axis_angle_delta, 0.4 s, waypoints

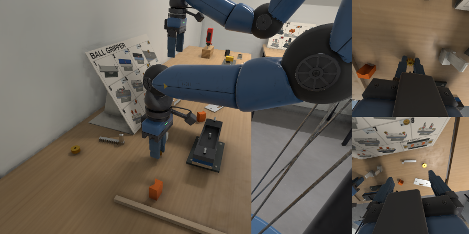R 530 -319 236, 0 0 -100, 0 -100 0, 94. L 456 42 28, 0 0 -100, -9 -100 0, 22. Base. Camera 292 459 426, 23 -82 -52, -95 -30 6

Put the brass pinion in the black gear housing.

right position: 0.0 0.0 0.0
left position: -1.0 -0.5 5.1; rotation: -0.08 -0.16 0.98 1.1; gripper: 0.0
base: 0.0 0.0 0.0
